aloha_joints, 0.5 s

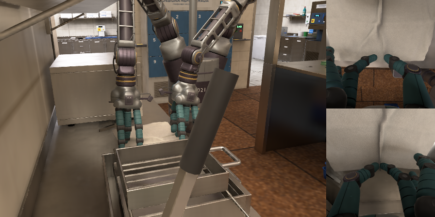R joints 26 37 -10 106 -34 23 -7, 581 -567 36, 7 -9 -99, 100 5 7, 0, tips 0 -19 233, 37 124 232, 0 8 235, -37 124 232. L joints -22 69 19 90 -45 36 72, 573 -324 37, -2 -21 -98, -100 -3 2, 22, tips 0 26 232, 37 -156 213, 0 -24 235, -37 -157 213. Torso joints 231. Camera 1651 -697 525, -91 26 -32, 28 96 -1
[-0.377, 1.201, 0.334, 1.579, -0.789, 0.622, 1.257, 0.11, 0.000, 0.026, 0.232, 0.037, -0.156, 0.213, 0.000, -0.024, 0.235, -0.037, -0.157, 0.213, 0.460, 0.650, -0.167, 1.842, -0.586, 0.403, -0.128, 0.00, 0.000, -0.019, 0.233, 0.037, 0.124, 0.232, 0.000, 0.008, 0.235, -0.037, 0.124, 0.232, 0.231]

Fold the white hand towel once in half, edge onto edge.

[-0.372, 1.207, 0.337, 1.564, -0.786, 0.630, 1.246, 0.22, 0.000, 0.037, 0.232, 0.037, -0.164, 0.207, 0.000, -0.035, 0.234, -0.037, -0.164, 0.206, 0.463, 0.652, -0.164, 1.840, -0.584, 0.406, -0.131, 0.00, 0.000, 0.001, 0.224, 0.037, 0.124, 0.232, 0.000, -0.022, 0.220, -0.037, 0.125, 0.232, 0.231]
